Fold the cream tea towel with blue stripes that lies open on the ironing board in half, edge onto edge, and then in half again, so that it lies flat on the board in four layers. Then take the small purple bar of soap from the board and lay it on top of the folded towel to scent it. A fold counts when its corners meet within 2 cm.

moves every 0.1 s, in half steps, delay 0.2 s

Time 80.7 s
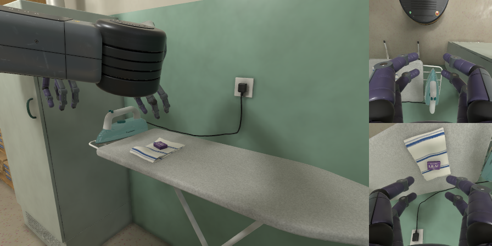C516 R471545458530593523440500580072t522454676i522546676m478546676r478454676e477498341 L384539455500600500418500558055t522537676i522463676m478463676r478537676e281482480

done
